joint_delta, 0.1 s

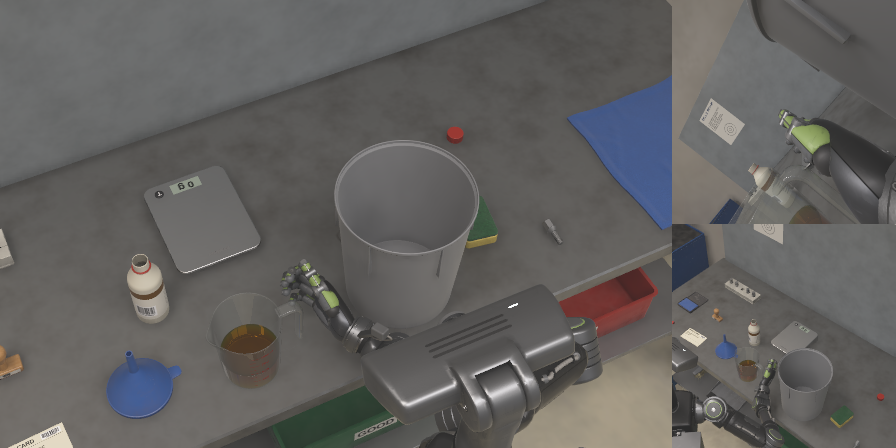R joints 126 128 18 114 -98 39 65, 439 -356 141, 89 43 17, 44 -90 3, 0, tips 61 87 73, 26 82 94, 5 85 100, -15 80 95, -35 70 82. Torso joints 835. Camera 42 505 1637, 20 -56 -81, -94 -33 0

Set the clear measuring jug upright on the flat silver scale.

R530487452466488525513500t500500500i500500500m500500500r500501501l500500500
